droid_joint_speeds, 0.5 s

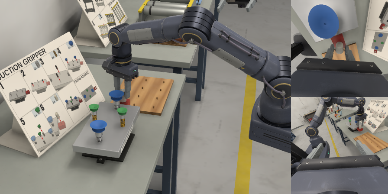R joints 18 17 4 102 48 89 69, 394 -134 320, -13 95 -27, 98 8 -20, 110. L joints 27 46 24 68 141 -70 90, 572 361 109, 0 -1 -100, 100 -6 0, 35. Torso joints 523. Camera -351 1575 951, 49 -72 -49, -82 -57 1

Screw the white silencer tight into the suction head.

[0.00, 0.00, 0.00, 0.00, 0.00, 0.00, 0.00, 0.00, -0.17, -0.05, -0.32, 0.02, 0.21, 0.10, 1.64, 0.69, 0.000]
